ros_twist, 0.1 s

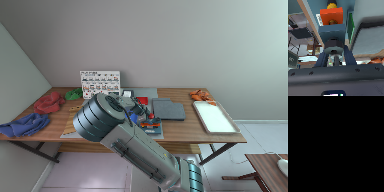R 421 101 933, -1 -58 -82, 100 -1 0, 36. Base. Head 0 42. Camera 9 151 1553, 74 0 -67, 0 -100 0

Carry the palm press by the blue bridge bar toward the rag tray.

twist: {linear: {x: 0.006, y: -0.002, z: -0.010}, angular: {x: 0.00, y: 0.00, z: 0.00}}
gripper: {position: 0.025}
cmd_vel: {linear: {x: 0.000, y: 0.000}, angular: {z: 0.00}}
head: {pan: 0.00, tilt: 0.00}
